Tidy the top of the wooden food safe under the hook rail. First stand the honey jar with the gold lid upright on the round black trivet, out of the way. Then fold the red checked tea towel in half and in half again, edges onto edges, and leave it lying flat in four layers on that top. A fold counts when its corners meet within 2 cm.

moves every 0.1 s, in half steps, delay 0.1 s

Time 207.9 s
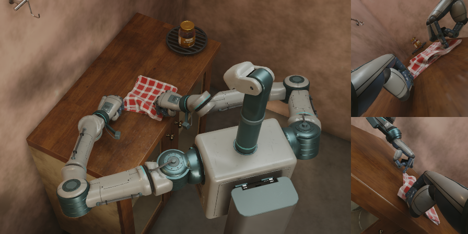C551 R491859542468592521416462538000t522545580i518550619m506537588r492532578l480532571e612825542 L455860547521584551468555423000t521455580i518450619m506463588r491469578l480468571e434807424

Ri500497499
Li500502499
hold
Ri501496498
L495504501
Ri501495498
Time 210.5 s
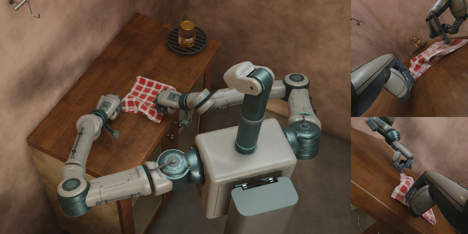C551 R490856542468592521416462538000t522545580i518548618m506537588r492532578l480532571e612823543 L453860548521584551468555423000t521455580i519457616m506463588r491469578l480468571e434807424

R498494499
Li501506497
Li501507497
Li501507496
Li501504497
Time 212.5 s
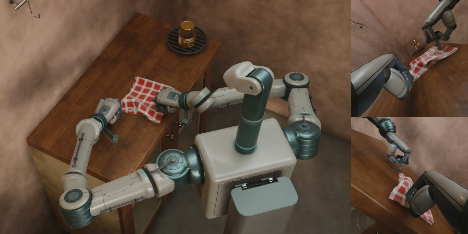C551 R490855542468592521416462538000t522545580i518550619m506537588r492532578l480532571e612822543 L454856540521584551468555422000t521455580i518450619m506463588r491469578l480468571e437807415

R507462511498500499500e510482503 L513472475497502501500
R513454517497502501500 L518466471
R515456521 L516468473497502501500
R517464526497502501500 L514478480497502501500
R520470533497504501500 L511486486
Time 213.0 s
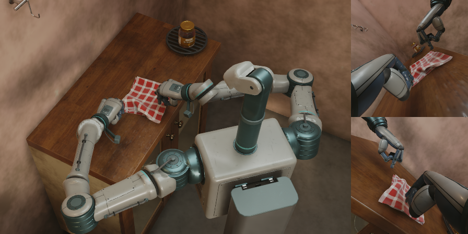C551 R492847545468593520416462539000t522545580i518550619m506537588r492532578l480532571e614818544 L457850534521585549467553422000t521455580i518450619m506463588r491469578l480468571e441805409

R522474541498504499500 L512490488499502502500
R525474548498504499500 L510492487499502502500
R528476554497504501500e528486496 L511492490498502499500
R529478560496504500500 L508492491498502499500
R531482565497506498500 L507494492
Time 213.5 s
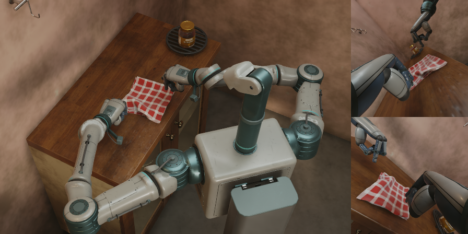C551 R499839557469593519418463543000t522545580i518550619m506537588r492532578l480532571e621812543 L460847531521585548466552422000t521455580i518450619m506463588r491469578l480468571e443804406

R532484568498506499500 L508496495499502502500
R532488571e523496493 L508498495
R535490574497504501500 L505498496497502501500
R533496573 L504498498
R531496570498504499500
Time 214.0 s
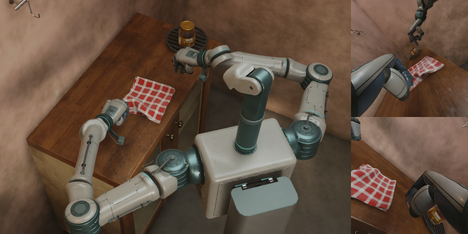C551 R508835576470594518419465548000t522545580i518550619m506537588r492532578l480532571e628809542 L462845529521586546464550422000t521455580i518450619m506463588r491469578l480468571e443802405

R527498560e505502499 L501500498500502500500
R522500553500502500500
R512500531500502500500 L500498500
hold
hold
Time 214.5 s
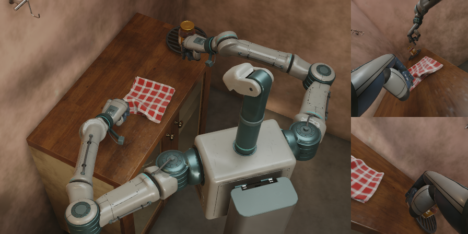C551 R514835591471594518420466550000t522545580i518550619m506537588r492532578l480532571e629809541 L462845529521587545463550422000t521455580i518450619m506463588r491469578l480468571e444803404

R500500500
hold
Lt500500504i499492502
Lt498510526i498475504
Lt495533540i498463502
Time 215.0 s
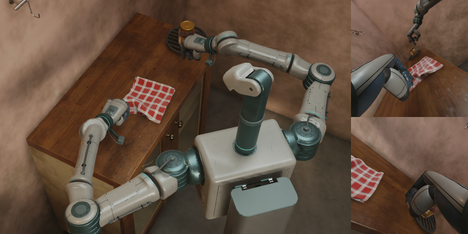C551 R514835591471594518420466550000t522545580i518550619m506537588r492532578l480532571e629809541 L462845529521587545463550422000t521455581i517449620m506463588r491469578l480468571e444803404

Lt494551534i499458497l501500500
Lt496542517
Lt498524503i500483496
Lt499510499
Ll501499500
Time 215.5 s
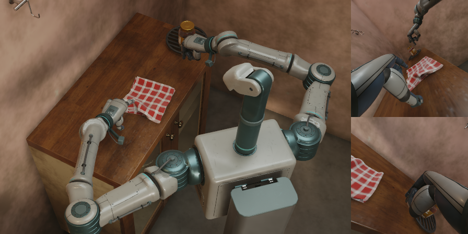C551 R514835591471594518420466550000t522545580i518550619m506537588r492532578l480532571e629809541 L462845529521587545463550422058t515505623i515399619m506464587r491469578l481468571e444803404

Lt500496500i500505502
L502504504t500488500i500511503
L509508508t501488500i500511503l501500500
R500500500 L512510512t500489500i500510502
L515512514t500489500i500509502
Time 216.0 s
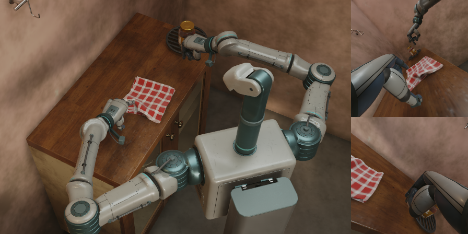C551 R514835591471594518420466550000t522545580i518550619m506537588r492532578l480532571e629809541 L463846529521587545463550422049t515499622i515406621m506464587r491469578l481468571e443803405

L514514515t500490500i500509501
L515514518t500493500i500511501
L515514518t500495500
L515514518t500496500i500506500
L512514519t500495500
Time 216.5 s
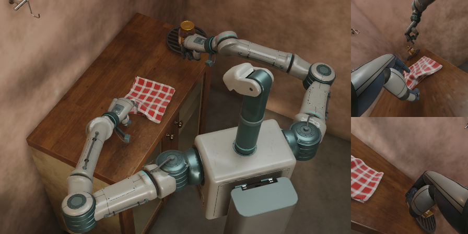C551 R514835591471594518420466550000t522545580i518550619m506537588r492532578l480532571e629809541 L467850534521587545463550422029t515486622i516421623m506464587r491469578l481468571e440804410

L509512520t500496500
L509510517t500500499i499502500
L506508513t500499500
L503504507t500503500i499500500
Lt500496500i500506500m500500499r500500499l501500499
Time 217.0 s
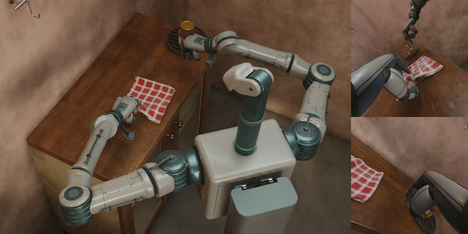C551 R514835591471594518420466550000t522545580i518550619m506537588r492532578l480532571e629809541 L470853539521587545463550422022t515482622i515425623m506464587r491469578l481468571e437804416

L500500500t500498500i500501500m500500499r500499500l501500500
Li500499500m499500500r500499500
Li500497500m500500501r500500501
L505502503r500501500
L509504505
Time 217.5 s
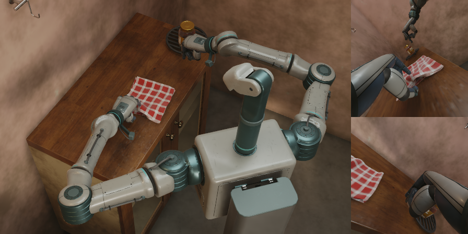C551 R514835591471594518420466550000t522545580i518550619m506537588r492532578l480532571e629809541 L470853539521587545463550422020t515480622i515425623m506464587r491468578l482468570e437804417

L512504507
L514504508
L513504510
L513502513
L513502513
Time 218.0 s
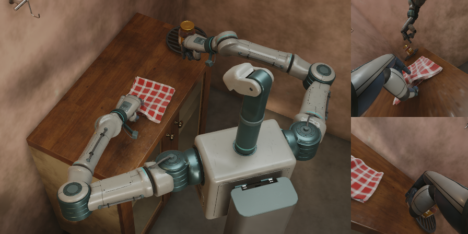C551 R514835591471594518420466550000t522545580i518550619m506537588r492532578l480532571e629809541 L473854541521587545463550422020t515480622i515425623m506464587r491469578l482468570e436804419

L512502514
L510500515
L510500515
L508500514
L508500514
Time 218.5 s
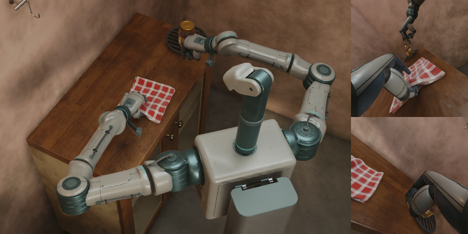C551 R514835591471594518420466550000t522545580i518550619m506537588r492532578l480532571e629809541 L476854545521587545463550422020t515480622i515425623m506464587r491469578l482468570e434805424

L506500513
L505500510
L501500505
hold
hold
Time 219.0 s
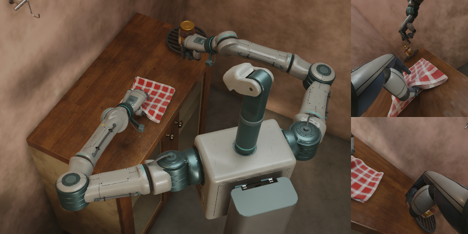C551 R514835591471594518420466550000t522545580i518550619m506537588r492532578l480532571e629809541 L477854548521587545463550422020t515480622i515425623m506464587r491469578l482468570e433806427

L502500504t500495500i500508500
L503500507
Lt500495500i500508500
Lt500496500i501506499
Lt500496500i501505499
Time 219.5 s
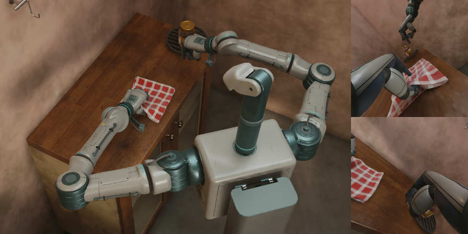C551 R514835591471594518420466550000t522545580i518550619m506537588r492532578l480532571e629809541 L478855549521587545463550422011t515475622i515434623m506464587r491469578l482468570e433806428

Lt500496500
Lt500495500i500498501
L500498500t499495500i499497501
L500494500t500495500
L500488500t500495500i500502500
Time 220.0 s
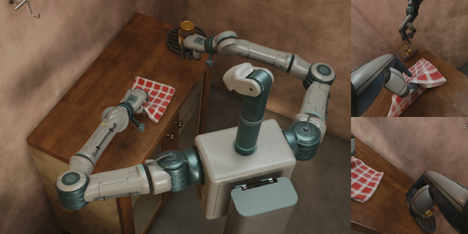C551 R514835591471594518420466550000t522545580i518550619m506537588r492532578l480532571e629809541 L478854549521587545463550422004t515469622i516435623m506464587r491469578l482468570e433806428

L499482502t500495500i501505500
L499480502t500495500
L499480502t500495500i501505499
L498478503t500495500i501505499
L498476503t500495499
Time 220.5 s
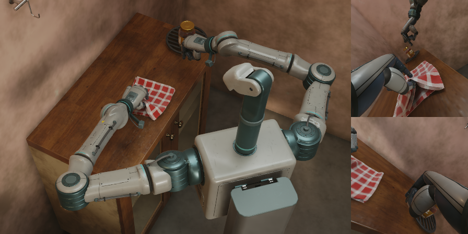C551 R514835591471594518420466550000t522545580i518550619m506537588r492532578l480532571e629809541 L477850549521587545463550422000t515462622i516440622m506464587r491469578l482468570e433805428

L500476504t500495500i500502500
L500478504t500494499i500502499
L499478506i500503499
L498482503t499493499m500501499
L499486502i499493502
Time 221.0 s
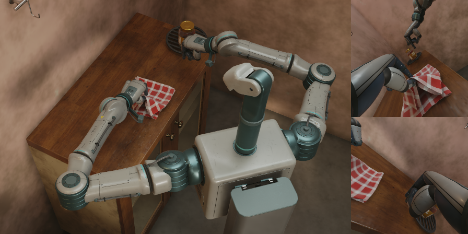C551 R514835591471594518420466550000t522545580i518550619m506537588r492532578l480532571e629809541 L477843550521587545463550422000t516460623i517444621m506463588r491469578l482468570e433805428

L499492502t499492499i499497501
Li500501500
Lt499493498
Li500504499
Li501504499
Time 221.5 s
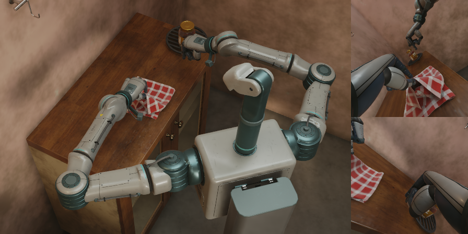C551 R514835591471594518420466550000t522545580i518550619m506537588r492532578l480532571e629809541 L477842550521587545463550422000t516459624i517444621m506462588r491469578l482468570e433805428

Li501504499
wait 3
Li500503499
Lt499492497i500501500
Lt500485494i501508498m500502497r500500497l501500499
Lt501478490i502514495m500502496r500501496l502501496
Lt501476488i503517493r500501496
Lm500502496r500501496l502501496
Lm501502496r500501496l501501496
Lm501502496r500501496l501501496
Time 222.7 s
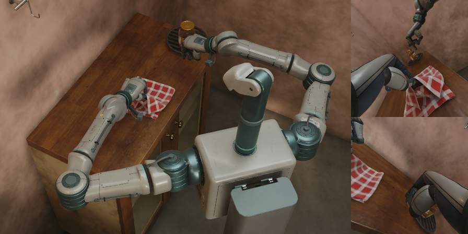C551 R514835591471594518420466550000t522545580i518550619m506537588r492532578l480532571e629809541 L477842550521587545463550422000t516458624i517445621m506462586r492470574l483469565e433805428

Lm501502496r500501496l501500496
Lm500502496r500501496l501500497
Lm500502496r500501496l501500497
L503502502m500502496r500501496
L506504506r500500496l500499498
L509506512m500502496r500500496
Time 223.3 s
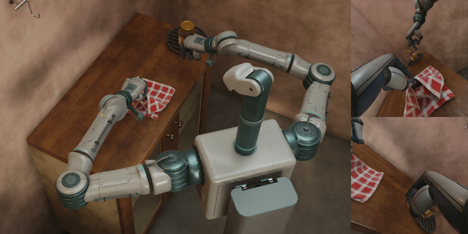C551 R514835591471594518420466550000t522545580i518550619m506537588r492532578l480532571e629809541 L477842551521587545463550422000t516458624i517445621m506463584r492472568l484470559e433805428

L511508516l500499499
L511510516m500502496r500500497
L511512516m501502496
L511510516m501502496
L511508513m501501496
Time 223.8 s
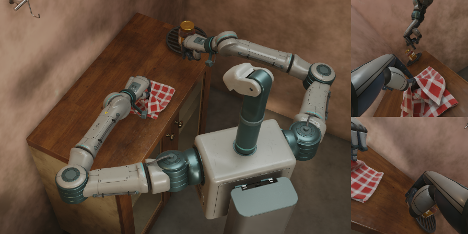C551 R514835591471594518420466550000t522545580i518550619m506537588r492532578l480532571e629809541 L481845555521587545463550422000t516458624i517445621m506464582r492472565l483469557e432807434

L507506509
Lm500501496
L500500500m500501496
hold
Lm500501496
Lt501479491i502514495m500501498r500500499l500500502
Lt500494495i501503499m500501501r500499504l500500506
Lt499511498i499490502m500500503r500499506l500499510
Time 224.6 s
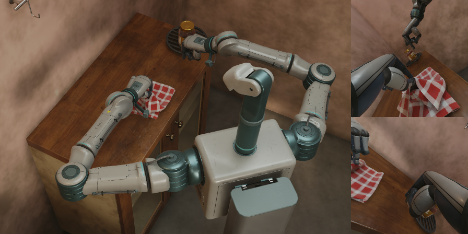C551 R514835591471594518420466550000t522545580i518550619m506537588r492532578l480532571e629809541 L482845557521587545463550422000t516458624i517445621m506464579r492472565l483469557e432807436

Lt499516498i498485502m500500507r499498512l500499508
Lt499517500i498484502r499498508
Lt500510500i499492501r499498506l500500502
Lt500503500i500498500r500499502l500499505
Lm500500501
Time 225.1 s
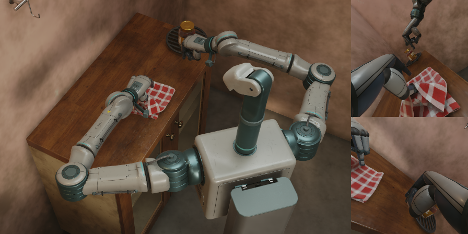C551 R514835591471594518420466550000t522545580i518550619m506537588r492532578l480532571e629809541 L481845557521587545463550422013t515475622i515429623m506464586r491469577l483468566e432807436

L499494495497500501500
L493484484496500502500
L489476475496500502500l500500501
L487472471495500501500
L478478475491500504500
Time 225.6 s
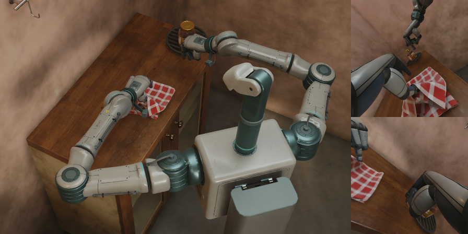C551 R514835591471594518420466550000t522545580i518550619m506537588r492532578l480532571e629809541 L480842553520588544463548421013t515475622i515430623m506464587r491468579l482468570e432806433

L470486484487500506500e503486488
L461494491483500509500
L450500493479500508500
L444504499475500511500
L444506504475500511500
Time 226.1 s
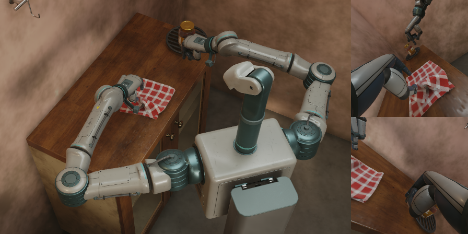C551 R515835591471594518420466550000t522545580i518550619m506537588r492532578l480532571e629808541 L471839548515594531460535415013t515475622i515430623m506464587r491468579l482468570e433804430

L447510510477500512500
L450516517477500512500
L456526523477500512500
L464534525479500511500e498516555
L475536522483500509500
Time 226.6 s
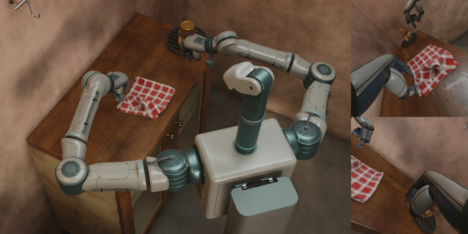C551 R514835591471594518420466550000t522545580i518550619m506537588r492532578l480532571e629808541 L456844551505599509458511410013t515475622i515430623m506464587r491468579l482468570e431805440

L486536515486500508500
L496536507490500505500
L499534502493500503500
L500524500496500502500
L500512500
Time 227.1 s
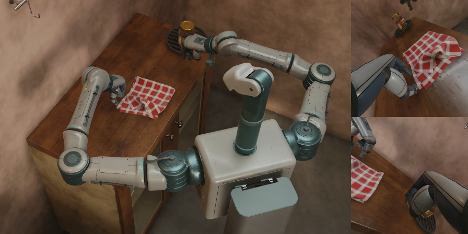C551 R514834591471594518420466550000t522545580i518550619m506537588r492532578l480532571e629809541 L452854554499600497457497410013t515475622i515430623m506464587r491468579l482468570e431808449

hold
L500500500
hold
L502500501
L502502501500498500500
L503506502
